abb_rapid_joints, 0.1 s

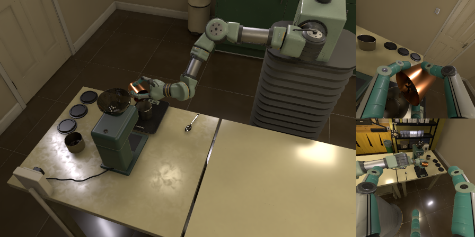R joints 97 34 -34 112 -106 101 -78, 415 -48 577, 29 82 -50, 79 -50 -36, 142, tips 0 -82 147, 71 41 147, -71 41 147. L joints 95 1 135 82 146 81 169, 725 443 181, 98 4 -22, 20 -57 79, 55, tips 0 21 147, 19 -10 147, -56 -32 147. Torso joints 436. Camera 199 1299 1111, 23 -61 -76, -95 -32 -3
T_ROB_R: MoveAbsJ [97.0,34.3,-34.1,112.1,-106.4,100.6,-78.3], vmax, fine, tool0;
T_ROB_R: g_MoveTo 142.1;
T_ROB_R: Set_thumb [0.0,-81.8,146.7];
T_ROB_R: Set_index [70.7,40.7,146.7];
T_ROB_R: Set_middle [-70.7,40.7,146.7];
T_ROB_L: MoveAbsJ [94.9,0.6,135.4,81.8,145.5,81.0,168.8], vmax, fine, tool0;
T_ROB_L: g_MoveTo 55.2;
T_ROB_L: Set_thumb [0.0,21.4,146.7];
T_ROB_L: Set_index [18.9,-9.8,146.6];
T_ROB_L: Set_middle [-55.7,-31.7,147.3];
Set_torso [435.9];

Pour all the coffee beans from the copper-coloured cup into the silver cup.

T_ROB_L: MoveAbsJ [93.4,3.9,136.6,80.1,142.0,89.5,170.6], vmax, fine, tool0;
T_ROB_L: g_MoveTo 40.6;
T_ROB_L: Set_thumb [0.0,18.1,145.5];
T_ROB_L: Set_index [9.4,-10.6,143.8];
T_ROB_L: Set_middle [-39.0,-22.8,147.7];
